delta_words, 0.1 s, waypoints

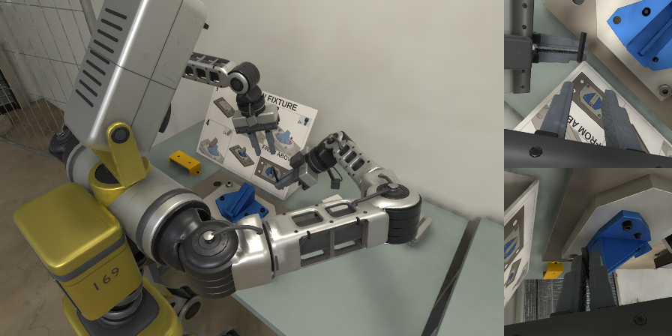R 72 599 670, -69 71 15, -16 5 -99, 5. L 29 498 697, 25 97 -4, -95 25 20, 30. Base. Camera 713, -1 63 78, 100 1 0

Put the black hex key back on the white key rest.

R right 45 down 22 away 13 tipaway 29 ccw 26 tipright 16 close 5 L left 30 up 6 away 98 tipaway 0 B499500499
